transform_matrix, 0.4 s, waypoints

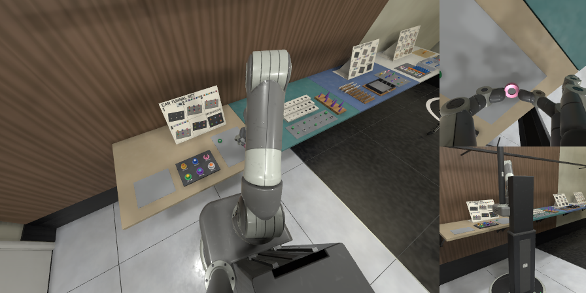R 508 -195 62, -1 -2 -100, -62 -79 3, 22, tips 0 -25 158, 30 109 170, 0 20 160, -30 113 166. Base. Camera 8 135 872, 55 -16 -82, -28 -96 0
matrix: 0.788 -0.615 -0.013 0.508 -0.615 -0.788 -0.024 -0.195 0.004 0.027 -1.000 0.062; gripper: 0.022; thumb: 0.000 -0.025 0.158; index: 0.030 0.109 0.170; middle: 0.000 0.020 0.160; ring: -0.030 0.113 0.166
base: 0.000 0.000 0.000

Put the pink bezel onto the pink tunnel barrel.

matrix: 0.837 -0.547 -0.016 0.516 -0.548 -0.836 -0.024 -0.098 0.000 0.029 -1.000 0.071; gripper: 0.006; thumb: 0.000 -0.019 0.156; index: 0.030 0.108 0.170; middle: 0.000 0.012 0.157; ring: -0.030 0.106 0.171
